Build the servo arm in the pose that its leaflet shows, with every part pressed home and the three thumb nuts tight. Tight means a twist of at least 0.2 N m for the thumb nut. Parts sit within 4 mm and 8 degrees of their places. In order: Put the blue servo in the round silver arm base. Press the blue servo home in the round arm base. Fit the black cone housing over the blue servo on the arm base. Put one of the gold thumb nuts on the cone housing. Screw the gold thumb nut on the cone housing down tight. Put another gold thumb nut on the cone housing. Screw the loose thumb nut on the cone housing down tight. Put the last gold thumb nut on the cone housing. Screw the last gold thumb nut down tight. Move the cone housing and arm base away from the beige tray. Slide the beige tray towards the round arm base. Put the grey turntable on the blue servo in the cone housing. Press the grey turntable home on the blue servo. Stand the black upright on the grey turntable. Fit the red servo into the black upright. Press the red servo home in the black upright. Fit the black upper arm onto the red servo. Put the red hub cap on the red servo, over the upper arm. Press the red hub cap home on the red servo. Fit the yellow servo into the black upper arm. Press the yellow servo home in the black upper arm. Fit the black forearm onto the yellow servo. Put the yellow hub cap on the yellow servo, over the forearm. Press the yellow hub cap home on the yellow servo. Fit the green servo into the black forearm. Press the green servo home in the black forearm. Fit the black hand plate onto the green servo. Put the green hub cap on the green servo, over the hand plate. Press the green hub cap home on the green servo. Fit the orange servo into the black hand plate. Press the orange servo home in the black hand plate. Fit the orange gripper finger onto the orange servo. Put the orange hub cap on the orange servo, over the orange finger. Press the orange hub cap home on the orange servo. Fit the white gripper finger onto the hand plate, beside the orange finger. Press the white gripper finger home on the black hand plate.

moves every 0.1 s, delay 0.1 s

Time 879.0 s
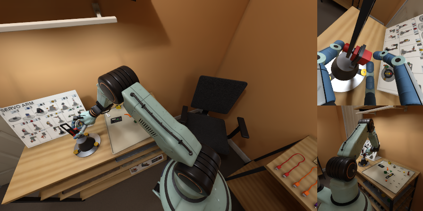C547 R364646334422550462459505591048t500435646i513507647m487508647e461553322 E452548

Ri495497500m505498500
Ri495497500m505497500
Ri499499499m505497500
Ri500500499m505497500
Rt500517500i488493492m510494493
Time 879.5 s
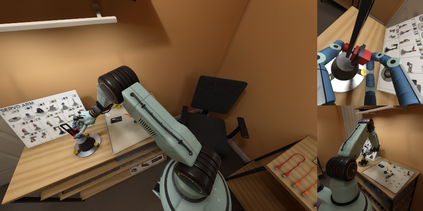C547 R364646334422550462459505591040t500434646i508505648m493505647e461553322 E452548

Rt500529498i475486482m521487482
Rt500540494i466480469m531481468
Rt500541494i466479467m533480466
Rt500539494i468479467m531480467
Rt500539494
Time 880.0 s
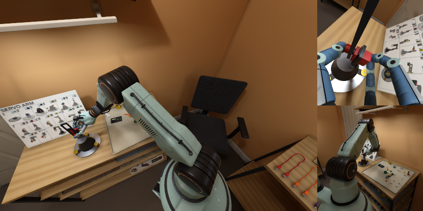C547 R364647334422550462459505591033t500440646i505504646m495504646e461553322 E452548

Ri469479468m530480468
Ri470480468m529480468
hold
Ri471480468m528480468
Ri472480469
Ri473480469m527481469
Ri474480470
